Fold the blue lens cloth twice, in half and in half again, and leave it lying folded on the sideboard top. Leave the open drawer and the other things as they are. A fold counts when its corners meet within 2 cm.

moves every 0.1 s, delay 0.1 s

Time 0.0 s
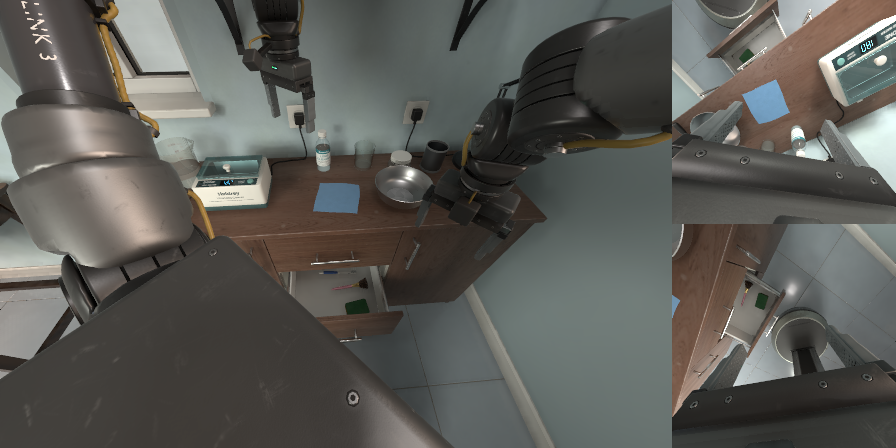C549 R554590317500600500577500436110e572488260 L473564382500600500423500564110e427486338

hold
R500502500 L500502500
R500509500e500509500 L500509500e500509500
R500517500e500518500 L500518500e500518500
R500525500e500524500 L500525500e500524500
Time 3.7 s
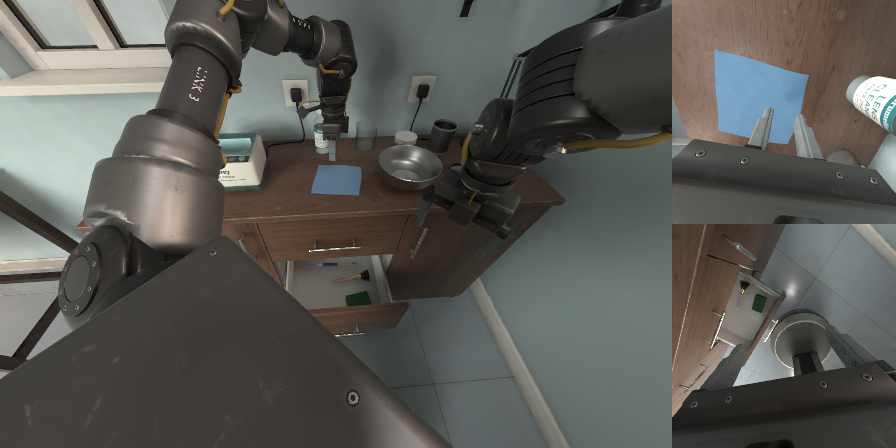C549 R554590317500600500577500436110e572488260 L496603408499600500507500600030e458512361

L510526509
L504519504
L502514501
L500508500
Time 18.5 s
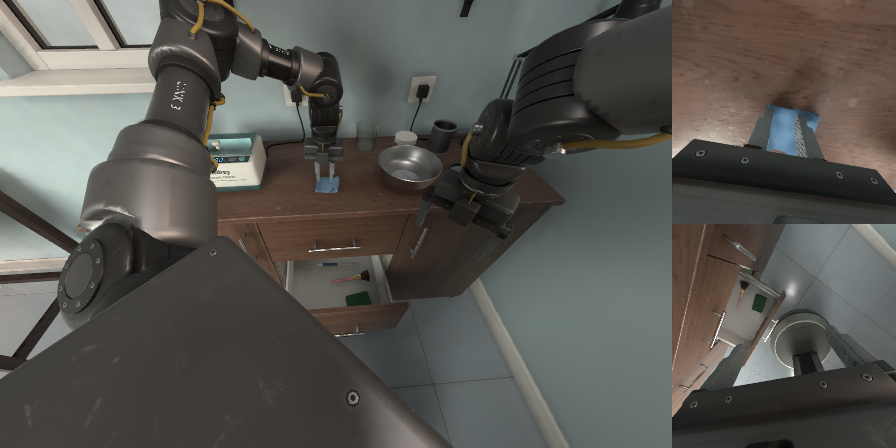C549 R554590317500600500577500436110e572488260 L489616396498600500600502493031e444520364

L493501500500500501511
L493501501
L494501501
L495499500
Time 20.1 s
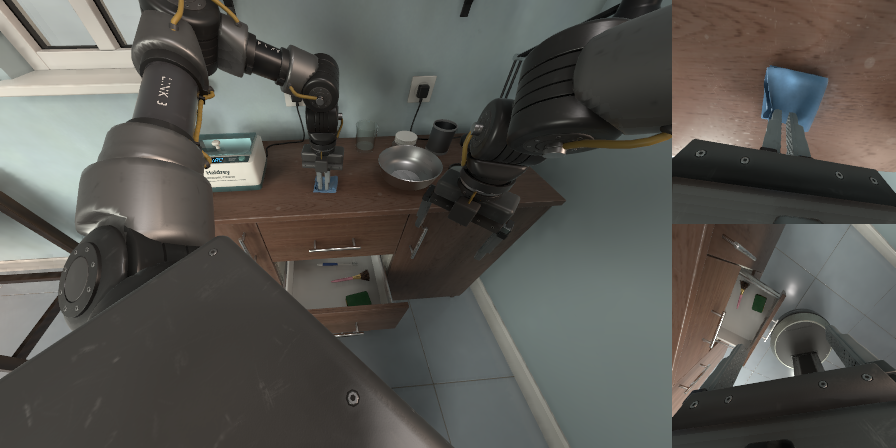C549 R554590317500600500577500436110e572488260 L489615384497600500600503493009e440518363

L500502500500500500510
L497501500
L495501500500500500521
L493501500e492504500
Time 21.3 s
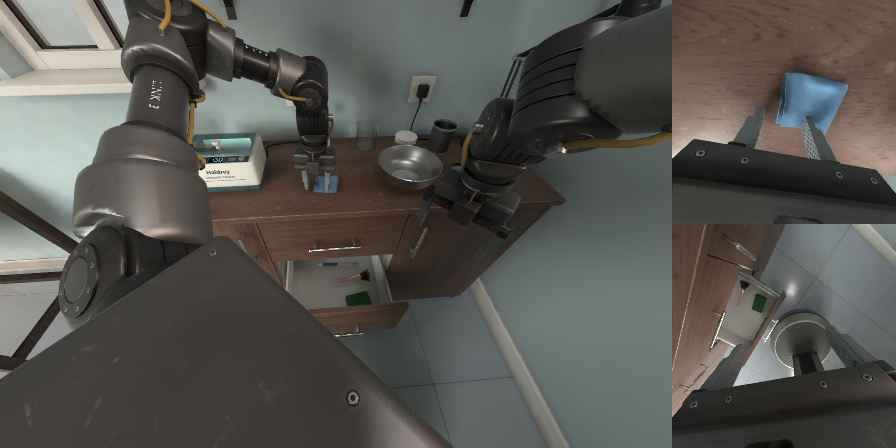C549 R554590317500600500577500436110e572488260 L484616384498600500600502493052e434519362

L501479501500500500514
L504465503500500499500
L508454505500500498518
L511453507
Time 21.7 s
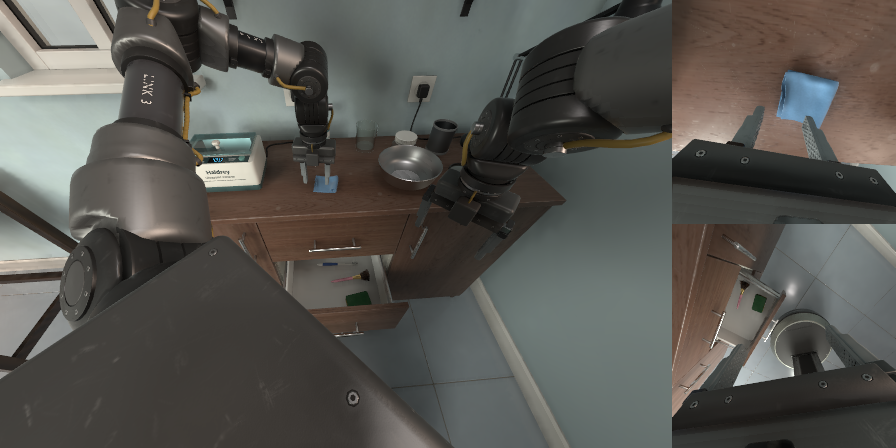C549 R554590317500600500577500436110e572488260 L484608385498600500600502493061e434515360

L511458507
L510469507e514479491
L509480507e513484493
L506489505
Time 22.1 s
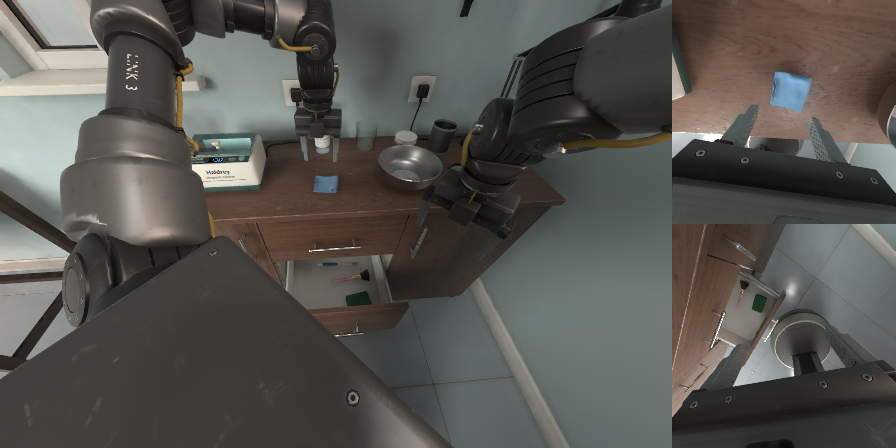C549 R554590317500600500577500436110e572488260 L488591388500600500600500493070e437505356

L504495504
L502499502
hold
hold
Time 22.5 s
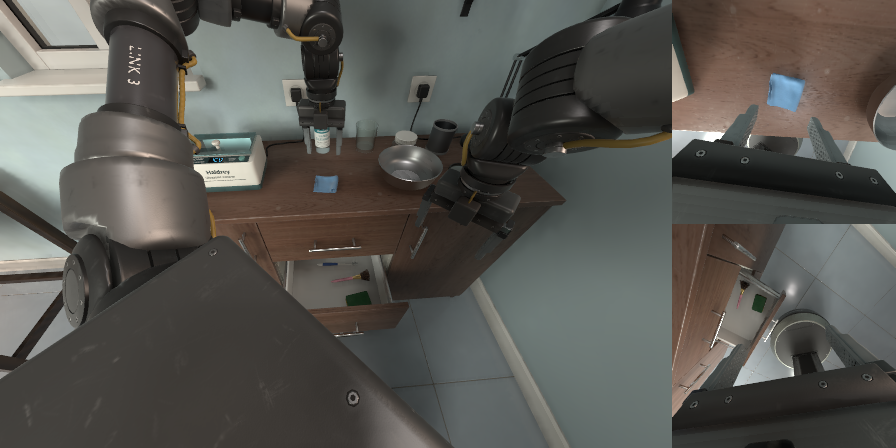C549 R554590317500600500577500436110e572488260 L490588390500600500600500493070e440503355

hold
hold
hold
hold
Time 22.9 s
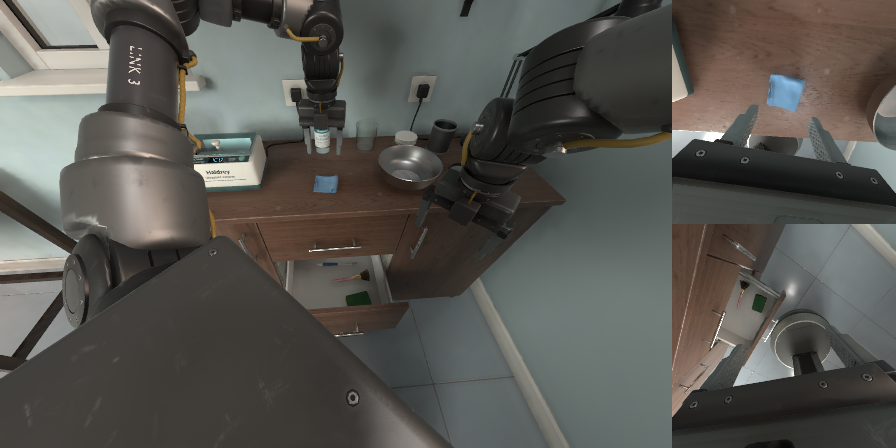C549 R554590317500600500577500436110e572488260 L490588390500600500600500493070e440503355

hold
hold
hold
hold
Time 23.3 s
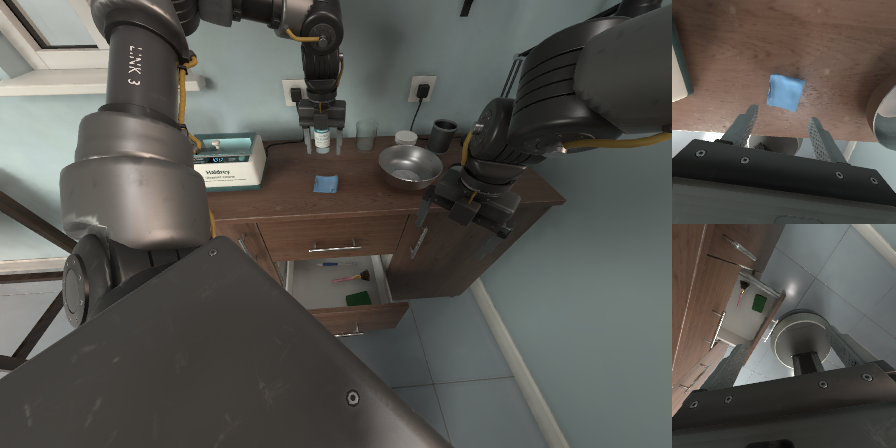C549 R554590317500600500577500436110e572488260 L490588390500600500600500493070e440503355

done
